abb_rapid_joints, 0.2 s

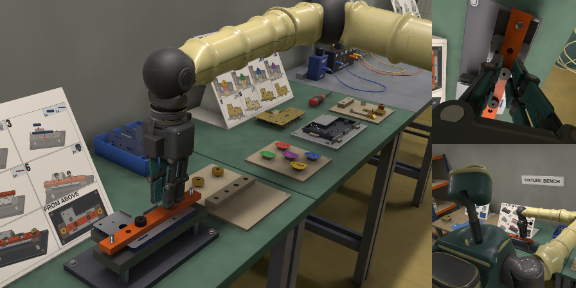R joints 93 21 84 104 92 85 -3, 664 99 127, 0 0 -100, -100 7 0, 17. Torso joints 630. Camera 186 718 594, 47 -77 -42, -84 -54 5
MoveAbsJ [93.3,20.6,84.0,103.7,92.0,84.7,-3.1], vmax, fine, tool0;
g_MoveTo 16.7;
Set_torso [629.9];

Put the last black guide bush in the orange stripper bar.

MoveAbsJ [93.1,20.7,83.6,103.9,91.5,84.3,-3.0], vmax, fine, tool0;
g_MoveTo 0.0;
